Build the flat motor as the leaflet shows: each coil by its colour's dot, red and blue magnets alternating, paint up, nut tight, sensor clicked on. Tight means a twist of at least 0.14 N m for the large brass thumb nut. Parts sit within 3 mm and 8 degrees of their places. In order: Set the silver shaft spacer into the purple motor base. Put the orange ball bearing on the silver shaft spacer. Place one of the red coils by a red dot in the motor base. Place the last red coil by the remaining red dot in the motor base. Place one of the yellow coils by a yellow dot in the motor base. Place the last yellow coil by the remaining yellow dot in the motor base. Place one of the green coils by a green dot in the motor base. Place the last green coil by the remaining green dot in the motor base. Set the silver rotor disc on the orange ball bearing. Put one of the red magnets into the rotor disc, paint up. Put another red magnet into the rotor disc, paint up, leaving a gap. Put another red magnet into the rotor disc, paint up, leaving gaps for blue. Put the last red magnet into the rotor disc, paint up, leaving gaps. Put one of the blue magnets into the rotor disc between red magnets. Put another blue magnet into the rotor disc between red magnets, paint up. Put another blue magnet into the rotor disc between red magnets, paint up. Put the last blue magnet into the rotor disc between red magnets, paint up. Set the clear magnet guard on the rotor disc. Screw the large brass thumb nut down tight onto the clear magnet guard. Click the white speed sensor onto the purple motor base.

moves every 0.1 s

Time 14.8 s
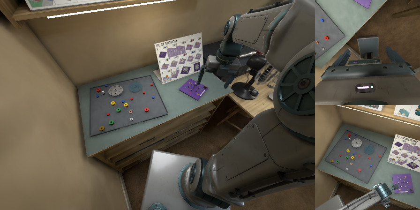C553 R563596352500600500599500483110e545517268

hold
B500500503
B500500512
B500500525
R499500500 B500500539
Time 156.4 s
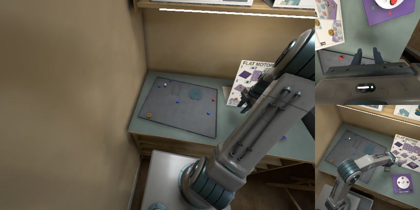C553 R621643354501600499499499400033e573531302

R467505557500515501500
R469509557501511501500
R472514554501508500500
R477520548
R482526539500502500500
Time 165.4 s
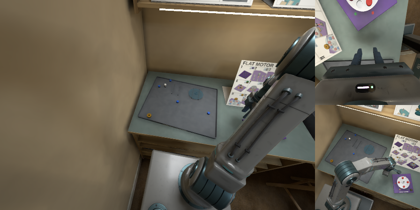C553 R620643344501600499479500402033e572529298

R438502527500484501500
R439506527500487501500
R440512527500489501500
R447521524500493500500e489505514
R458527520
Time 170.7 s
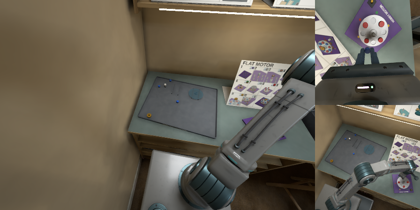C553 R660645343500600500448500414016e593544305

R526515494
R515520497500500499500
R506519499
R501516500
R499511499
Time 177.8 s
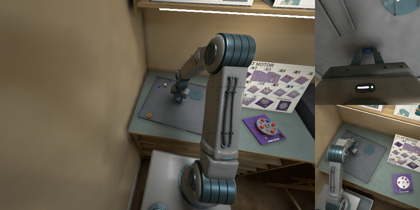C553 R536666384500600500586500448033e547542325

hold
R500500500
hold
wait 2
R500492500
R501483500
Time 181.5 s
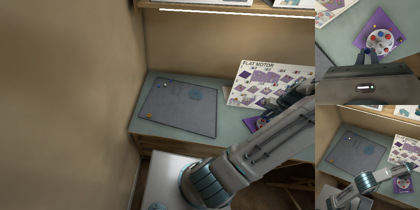C553 R654648339500600500586500448016e597540293

R505520497
R502516499
R500512500
R500508501
R499505500
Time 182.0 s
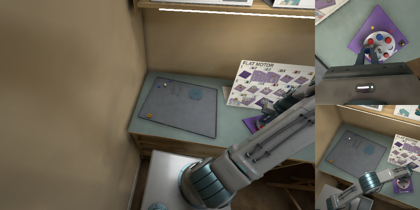C553 R655656338500600500586500448016e600543295

R499503500
hold
hold
hold
R499502499
R499503498
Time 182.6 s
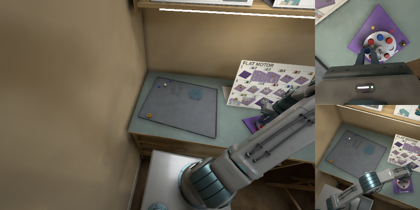C553 R655657338500600500586500448016e601543295

R499504498
R499505499
R499505500
R499504500
hold
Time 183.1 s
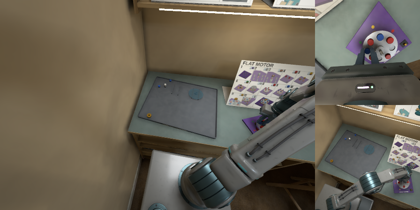C553 R655659338500600500586500448016e601544295

hold
hold
R500501501500500500515
R500501501500500500507
hold
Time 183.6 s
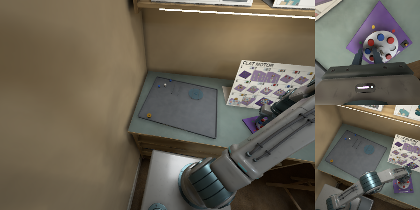C553 R655659338500600500586500448026e601544296

R500499500
hold
hold
hold
R500489500
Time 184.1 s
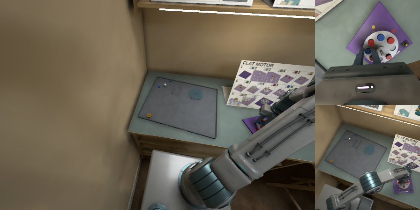C553 R655659338500600500586500448023e601544295

R500477500500500500510
R500469500
R498470501
R490477506500497500500
R477484513500495500500
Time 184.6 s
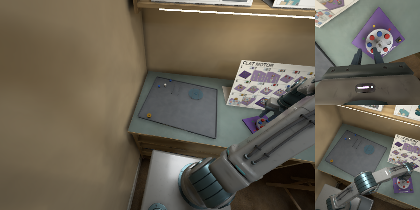C553 R652645339501600500587500451033e596539293

R460492522500494500500
R447496529500493500500
R440498533500492500500
R439498534500491500500
R441499534500489501500
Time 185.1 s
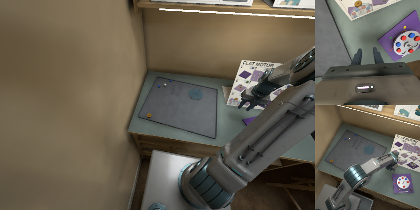C553 R627643353501600500592499461033e583533296

R442499533500488501500
R442500533500488500500
R442500534500487500500
R441500534500487500500
R441500533500487500500e486504516
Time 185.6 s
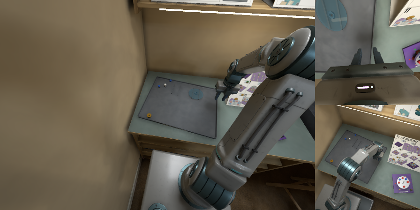C553 R594643372501600500599499485033e573532303

R441500533500486500500
R442500533500486501500
R441500533500487501500
R440499533500487500500
R440499533500488500500
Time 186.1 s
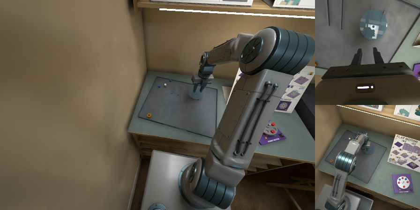C553 R563643389501600500600499509033e564536314

R440501533500488500500
R442501534501489500500
R441501535501490500500
R441501534500491501500
R442502534500493501500
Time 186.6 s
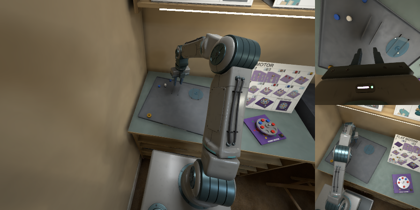C553 R532644406500600500596500527033e553545328

R443505533500494500500
R445510531501495500500
R449517528
R457521524
R470524517
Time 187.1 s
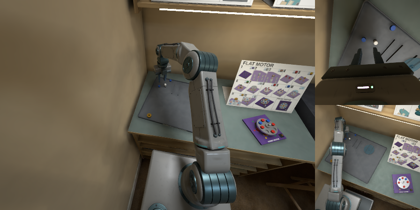C553 R506651420500600500595500532033e537562341

R482524511
R492519506
R497513502
R500508500500500500500
R501505499
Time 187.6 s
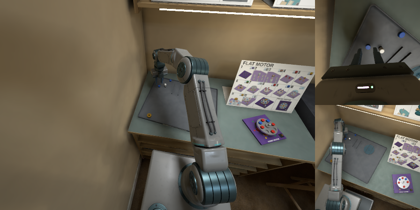C553 R503659422500600500595500532033e533570345

hold
hold
hold
hold
R501506500
R502512501
